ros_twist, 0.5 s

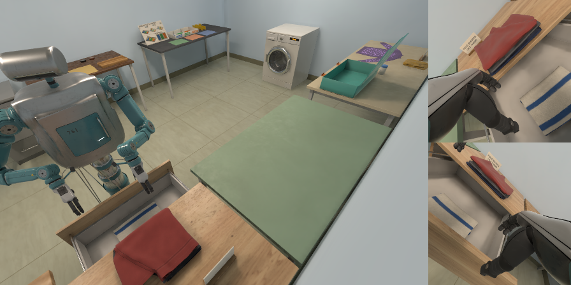R 310 -207 852, 9 0 -100, 100 1 9, 84, tips 15 -3 124, 21 96 125, 4 96 125. L 464 99 883, -14 0 -99, -99 -1 14, 83, tips 15 2 124, 21 -96 125, 4 -96 125. Base. Camera 1231 -15 1745, -58 46 -67, 67 74 -7

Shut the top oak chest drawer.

right_twist: {linear: {x: -0.107, y: -0.056, z: -0.024}, angular: {x: 0.00, y: -0.22, z: 0.00}}
right_gripper: {position: 0.084}
right_thumb: {thumb_x: 0.000, thumb_y: 0.000, thumb_z: 0.000}
right_index: {index_x: 0.000, index_y: 0.000, index_z: 0.000}
right_middle: {middle_x: 0.000, middle_y: 0.000, middle_z: 0.000}
left_twist: {linear: {x: 0.000, y: 0.000, z: 0.000}, angular: {x: 0.00, y: 0.00, z: 0.00}}
left_gripper: {position: 0.083}
left_thumb: {thumb_x: 0.000, thumb_y: 0.000, thumb_z: 0.000}
left_index: {index_x: 0.000, index_y: 0.000, index_z: 0.000}
left_middle: {middle_x: 0.000, middle_y: 0.000, middle_z: 0.000}
cmd_vel: {linear: {x: 0.000, y: 0.000}, angular: {z: 0.000}}
